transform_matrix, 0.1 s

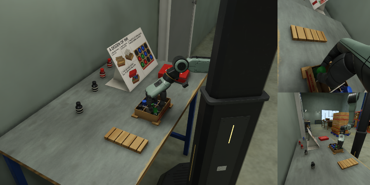R 58 300 78, 1 2 -100, -18 98 2, 8, tips 19 37 148, 21 74 150, 8 54 76, -14 51 68. Base. Camera -911 483 842, 82 -8 -56, -11 -99 -1
matrix: -0.984 -0.177 0.005 0.058 -0.177 0.984 0.021 0.300 -0.009 0.020 -1.000 0.078; gripper: 0.008; thumb: 0.019 0.037 0.148; index: 0.021 0.074 0.150; middle: 0.008 0.054 0.076; ring: -0.014 0.051 0.068
base: 0.000 0.000 0.000

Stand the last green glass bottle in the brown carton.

matrix: -0.984 -0.177 0.005 0.058 -0.177 0.984 0.023 0.300 -0.009 0.021 -1.000 0.071; gripper: 0.000; thumb: 0.020 0.052 0.144; index: 0.023 0.059 0.146
